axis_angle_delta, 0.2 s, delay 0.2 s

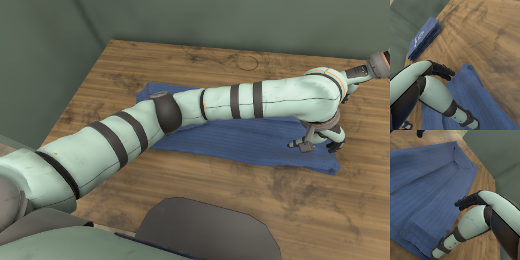R 558 -271 87, -1 0 -100, -4 100 0, 81, tips 12 -10 103, 18 88 105, 3 90 105. L 383 -216 94, -1 5 -100, -15 99 5, 81, tips 12 10 103, 18 -89 104, 3 -89 106. Base. Head 14 52. Camera 151 16 511, 45 15 -88, 24 -97 -4

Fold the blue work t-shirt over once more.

right position: 1.1 1.3 -1.7; rotation: 0.04 -0.30 0.95 1.3; thumb: 0.0 0.0 0.0; index: 0.0 0.1 -0.1; middle: 0.0 -0.1 0.0
left position: 0.2 -3.4 -1.4; rotation: -0.47 -0.11 -0.88 5.3; gripper: 8.0; thumb: 0.0 0.0 0.0; index: 0.0 0.1 0.0; middle: 0.0 0.0 0.0
base: 0.0 0.0 0.0
head: -0.1 0.0
